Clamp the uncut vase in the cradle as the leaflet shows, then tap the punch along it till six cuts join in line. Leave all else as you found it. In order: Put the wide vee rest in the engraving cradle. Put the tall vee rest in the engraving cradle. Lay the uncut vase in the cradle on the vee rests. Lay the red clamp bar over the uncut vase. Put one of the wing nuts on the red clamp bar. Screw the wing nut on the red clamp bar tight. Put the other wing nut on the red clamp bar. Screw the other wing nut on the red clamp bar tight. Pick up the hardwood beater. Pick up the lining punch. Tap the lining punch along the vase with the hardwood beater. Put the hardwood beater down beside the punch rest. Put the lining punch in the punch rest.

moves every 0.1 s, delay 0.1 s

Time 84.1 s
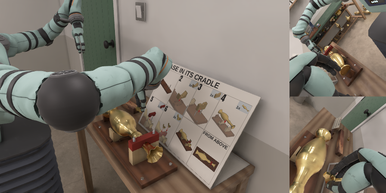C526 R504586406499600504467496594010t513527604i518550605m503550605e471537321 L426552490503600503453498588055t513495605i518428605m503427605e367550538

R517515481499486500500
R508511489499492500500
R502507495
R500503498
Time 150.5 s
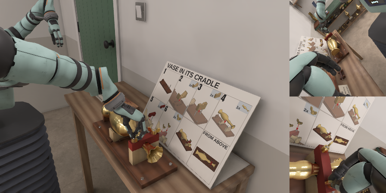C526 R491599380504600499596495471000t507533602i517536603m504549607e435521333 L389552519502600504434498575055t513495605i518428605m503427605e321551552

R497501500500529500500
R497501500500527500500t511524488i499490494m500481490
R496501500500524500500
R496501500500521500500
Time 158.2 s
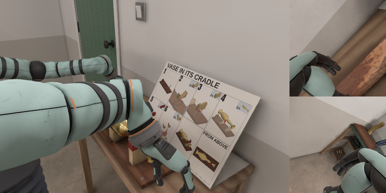C526 R511588322504600498585496448034t512516604i518563606m503563605e460521276 L468614495497600502422499438056t513495605i518427605m503426605e379577475

L498515500
L498512500
L498508499
L499505499
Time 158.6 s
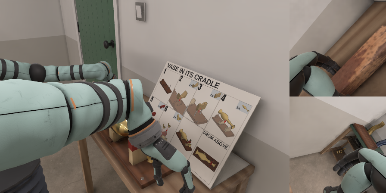C526 R511588322504600498585496448034t512516604i518563606m503563605e460521276 L468622495497600502422499438056t513495605i518427605m503426605e379580473

L499502499
hold
hold
hold
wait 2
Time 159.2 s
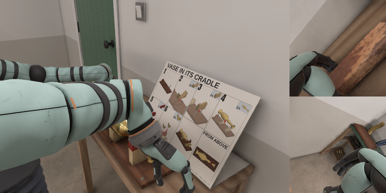C526 R511588322504600498585496448034t512516604i518563606m503563605e460521276 L468623495497600502422499438056t513495605i518427605m503426605e379581473

L498497500
hold
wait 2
Rt500505500i500494500m500495500 Lt500496500i500505500m500505500
hold
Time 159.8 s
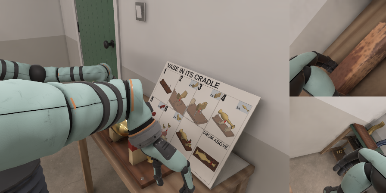C526 R511588322504600498585496448034t512516604i518562606m503563605e460521276 L468623495497600502422499438055t513495605i518427605m503426605e379581473

Rm500495500 Lt499496500i500505500m500505500
Ri500497499m500499500 Lt499496500i500505500m500505500
Rt501510498i500492498m500496499 Lt500496500i500505500m500505500
Rt500501500i500498500m500499500 Lt500496500i500505500m500505500
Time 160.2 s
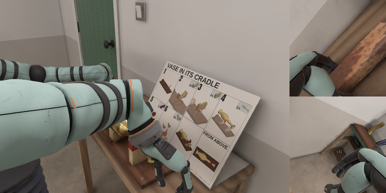C526 R511588322504600498585496448024t512521604i518556605m503558605e460521276 L468623495497600502422499438044t513490605i518433605m503433605e379581473

Rt501508498i500495499m500496499 Lt500496500i500505500m500505500
Rt500496501i500504501m500501501 Lt500496500i499500500m500499500
Rt500497501 Lt500496500i500499500m500499500
Lt500495500
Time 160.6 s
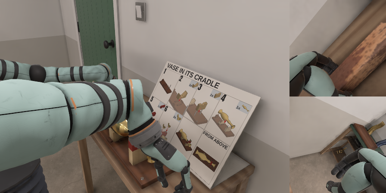C526 R511588322504600498585496448017t513525604i518553605m503556605e460521276 L468623495497600502422499438037t513486605i518437605m503436605e379581473

Lt500495500
Ri500501500 Lt501490498i500508499m500504499
Lt502480494i499515497m500508498
Lt503472490i499521494m500511497
hold
L499496500t502472490i500520494m500511497
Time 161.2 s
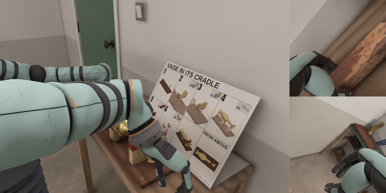C526 R511588322504600498585496448022t513522605i518557605m503557606e460521276 L468623495497600502422499438031t513481604i517438605m503437605e379581473

L499493500
L499489499
R498497502500499500500 L497484499
R498494505500496500500 L495478501
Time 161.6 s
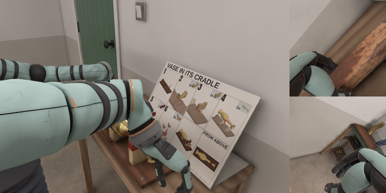C526 R511588322504600498585496448022t513522605i518557605m503557606e459521276 L468620495497600502422499438031t513481604i518438605m503437605e379580473

R498490511500491500500 L492474503
R499485518500486500500 L488470506
R499480526500482500500 L482467509
R498476534501477499500 L475467511500501500500
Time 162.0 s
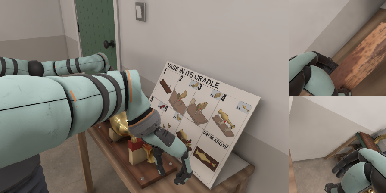C526 R512583328504600498593496463022t513522605i518557605m503557606e460521276 L464609497497600502422499438031t513481604i518438605m503437605e376577477

R496476539501476500500 L469468514
R494478542500477500500 L465470516499501501500
R492483543500480500500 L463473517499502501500e470487516
R489490544501484500500 L461474517
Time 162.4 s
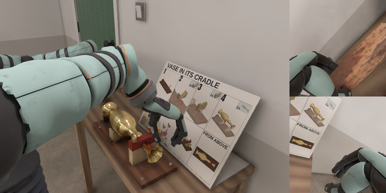C526 R512574346504600499600496497022t513522605i518557605m503557606e466522279 L451596503497600502421499439031t513481604i518438605m503437605e365573484

R486497545501488500500 L460476517
R483502545501491500500 L461477518
R481504546501492500500 L461478518500501501500
R481506547500493500500 L459480518
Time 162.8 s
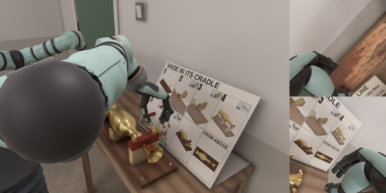C526 R507574366504600500599496515022t513522605i518557605m503557606e479523291 L434587511497600503420499440031t512481604i518438605m503437605e350568490

R481506546500493500500e529504548 L459482518499501500500
R482506545501493499500e524505547 L460485518499501500500
R482505545501493499500e520506550 L463488517
R482506546501494500500 L469492514500501500500
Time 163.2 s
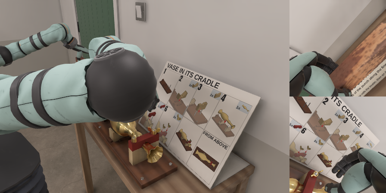C526 R500577387504600501597496525022t513522605i518557605m503557606e492526311 L417580519497600503419499442031t512481604i518438605m503437605e335564492

R483506546501494500500 L477495510
R483506545501493500500 L484496506
R482506544501493500500 L490496502
R481506544501493500500
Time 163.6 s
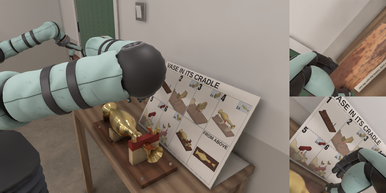C526 R492580409504600501594496535022t513522605i518557605m503557606e497529334 L408579524497600503418499442031t512481604i518438605m503437605e326562491

R481506545501493500500 L499498499
R481505545501493500500
R482505545501493500500
R483505545501493500500
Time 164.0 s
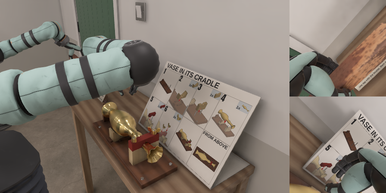C526 R485583430504600501590496544022t513522605i518557605m503557606e496532355 L407579524497600502418499442031t512481604i518438605m503437605e325562491

R483507544502493500500 Lt504472490
R482509543502494500500
R482513540501495500500
R482517537501496500500
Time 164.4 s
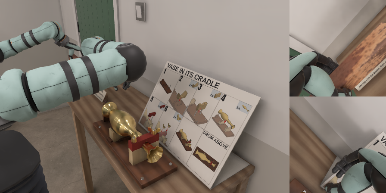C526 R477588450503600501585497552022t513522605i518557605m503557606e490537374 L407579524497600502418499442031t513481604i518438605m503437605e325562491

R482522535
R481526532502499500500
R480529531
R480529530
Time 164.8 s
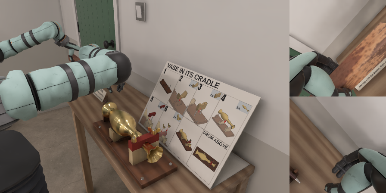C526 R468599466503600501583497555022t513522605i518557605m503557606e479545389 L407579524497600502418499442031t513481604i518438605m503438605e325562491

R481526527
R484521522
R488514515
R493509510
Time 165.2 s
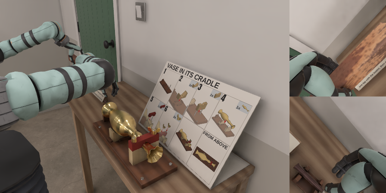C526 R460610478503600501583497555022t513522605i518557605m503557606e466554400 L407579524497600502418499442031t513481604i518438605m503438605e325562491

R498504505
hold
hold
hold
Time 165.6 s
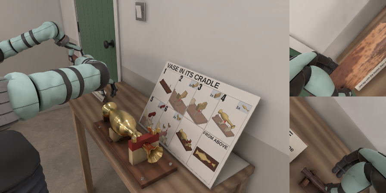C526 R459612481503600502583496555022t513522605i518557605m503557606e462556402 L407579524497600502418499442031t513481604i518438605m503438605e325562491

hold
hold
R501499497 L500497498
R502499496 L501497497
hold
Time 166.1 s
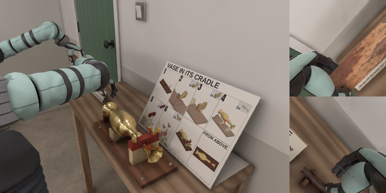C526 R459612481503600502583496555022t513522605i518557605m503557606e462556402 L407579524497600502418499442031t513481604i518438605m503438605e325562491

hold
Lt502471490i498520494m501510497
hold
R499499499
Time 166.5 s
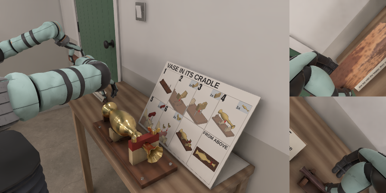C526 R459612480503600503583496555022t513522605i518557605m503557606e463556402 L407579523497600502418499442031t513481604i517438605m503438605e325562491

R499502500
R499508500500499500500
R498513501
R498514501
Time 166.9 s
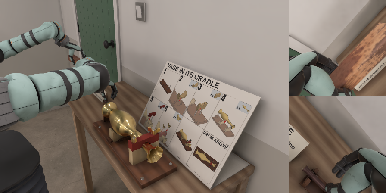C526 R459615481503600502583496556022t513522605i518557605m503557606e462558402 L407579523497600502418499442031t513481604i516438605m503438605e325562491

R499514500
R499513499500499500500
R500510498
R500508498
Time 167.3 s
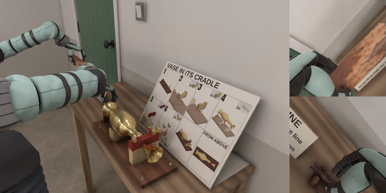C526 R459622482503600502582496556022t513522605i518557605m503557606e459562403 L407579523497600502418499442031t513481604i516438605m503438605e325562491

R499505498501500500500 Lt501472490
R499502498
R500499498
hold
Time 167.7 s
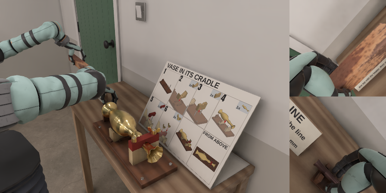C526 R458625482503600503582496556022t513522605i518557605m503557606e458564403 L407579523497600502418499442031t512481604i516438605m503438605e325562491

hold
hold
R500497497
R500496497
hold
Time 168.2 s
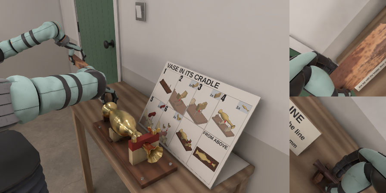C526 R459624482503600503582496556022t513522605i518557605m503557606e459563402 L407579523497600502418499442031t512481604i516438605m503437605e325562491

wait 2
Rt500506500i500495500m500494500
hold
Ri500495500m500494500
Rt500505500i500494500m500494499
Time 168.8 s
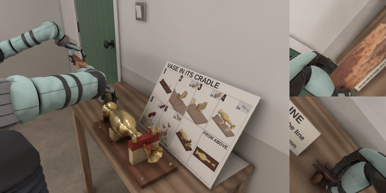C526 R458624482503600503582496556015t513526605i518553605m503553606e459563402 L407579523497600502418499442031t512481604i516438605m503437605e325562491

Rt500505500i500495500m500494500
Rt500505500i500494500m500494500
Rt500502499i500498499m500499499
Rt500507497i500496498m500498498
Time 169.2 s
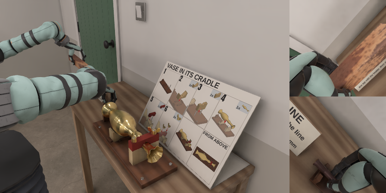C526 R458624482503600503582496556008t513528605i518549606m503548606e459563402 L407579523497600502418499442031t512481604i516438605m503437605e325562491

Rt501512495i500494497m500497497
Rt501515495i499492497m500496498
Rt501513496
hold
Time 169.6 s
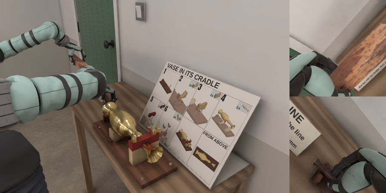C526 R458624482503600503582496556006t513530604i518548605m503548605e459563402 L407579523497600502418499442031t512481604i516438605m503437605e325562491

Rm501495498
hold
hold
R500497498
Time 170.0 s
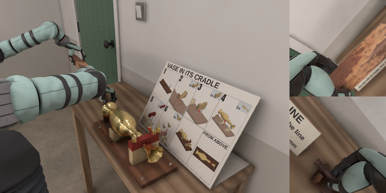C526 R458624482503600503582496556006t513530604i517548605m504548605e459563402 L407579523497600502418499442031t512481604i516438605m503437605e325562491

R500495498
R499490498
R499486497
R500481495500499500500
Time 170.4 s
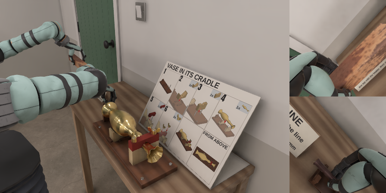C526 R458622482503600503582496556006t513530604i517548605m504548605e459562402 L407579523497600502418499442031t512481604i516438605m503437605e325562491

R501476493500497501500
R501470488500494502500e520483491 L500497494500500501500
R502466483501491503500e527480485 L501497489499500502500
R503466476501488505500 L503497481498501503500
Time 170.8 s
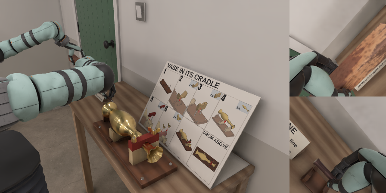C526 R459611479501600503578497562006t513530604i517548605m504548605e466557400 L407579522496600502418498442031t512481604i516438605m503437605e325562491

R503466470501485506500 L505497473498501503500
R503469464501482507500 L507497465497501505500
R503472460500480508500 L508497460496501506500
R503476458500478509500 L510498456495501506500
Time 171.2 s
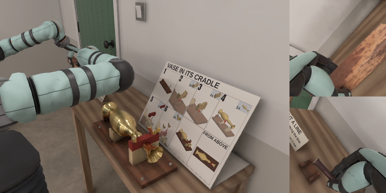C526 R460598466491600505561501579006t513530604i517548605m504548605e482550386 L410579510489599498418490444031t512481604i516438605m503437605e327560491

R503480456501476510500 L510497453495501506500
R505482455501475510500 L510497453495501507500
R506484454501475510500 L510498453495501507500
R505485454501475511500 L509498453495501507500
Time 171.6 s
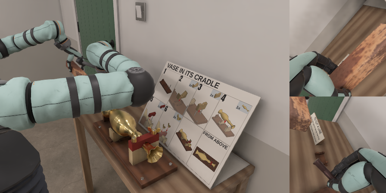C526 R463590449477597501528505596006t513530604i517548605m504548605e494550365 L414578490480598492419478446031t512481604i516438605m504437605e333555493

R505485455501475510500 L508498454494501507500e526494501
R504487456501475510500 L509497454494501507500
R504491456501474510500 L510497453495501506500
R503496456501474510500 L509497454495501506500
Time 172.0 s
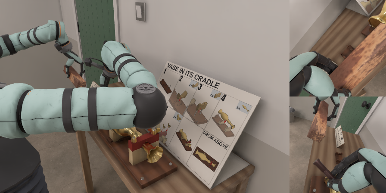C526 R464586431465593492490504599006t513530604i517548605m504548605e499552345 L418578470469594485421466449031t512481604i516438605m504437605e344551493

R502502457501476510500 L508498456495501507500
R502508462501479509500 L508498456495501507500
R502514468500482508500 L508497456495501506500e534494491
R501516476500486506500 L509498455495501506500
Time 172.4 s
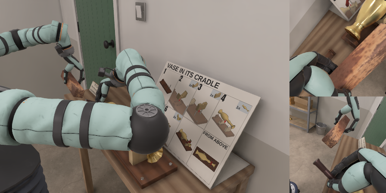C526 R465588414457588481457498590006t513530604i517548605m504548605e499556331 L422578450460589479425455453031t512481604i516438605m504437605e358545491

R501516484500491504500 L509498455495501506500
R500515491500495502500 L509498454495501506500
R499512496 L509498454495501506500
R499507499 L508498456495501506500e533499480
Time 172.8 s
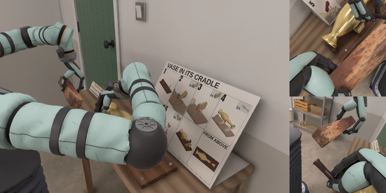C526 R465596409455586477447495585006t513530604i517548605m504548605e498561327 L427577430451583474429444457031t512481604i516438605m504437605e374541484

R498504500 L507498459495501506500
R498501500 L505499464495501505500
L503499471496500503500
L502499481498500502500
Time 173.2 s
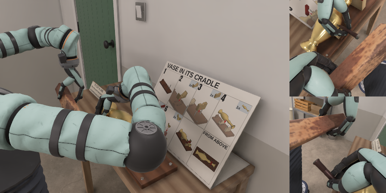C526 R465598408455586477447495585006t513530604i517548605m504548605e498563327 L430577413443576469434435462031t512481604i516438605m504437605e387540475

L501498488498500501500
L499498494
hold
hold
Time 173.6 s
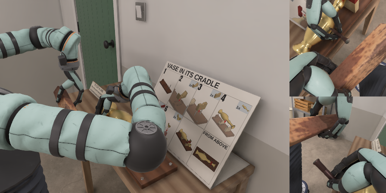C526 R465598408455586477447495585006t513530604i517548605m504548605e498563327 L431577409442574468435433464031t512481604i516438605m504437605e391539472

hold
hold
R498499500
R497499501 L498498501
hold
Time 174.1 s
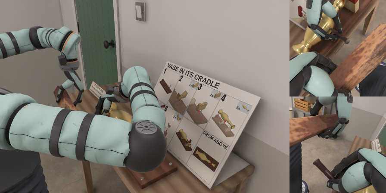C526 R465598409455586477447495585006t513530604i517548605m504548605e498563327 L431577409442575467435433464031t512481604i516438605m504437605e391540472

hold
hold
R499499501 L496496503499501501500
R500501502 L494493505497502502500
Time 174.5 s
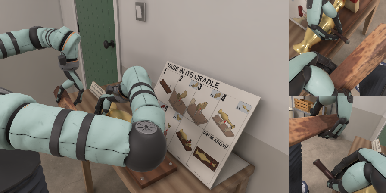C526 R465598409455586477447495585006t513530604i517548605m504548605e498563327 L431577409441574467435433464031t512481604i516438605m504437605e391540472

R500501502 L494493505497503502500
R500501502 L494494504497503501500
R501501502 L496495502
R502501502
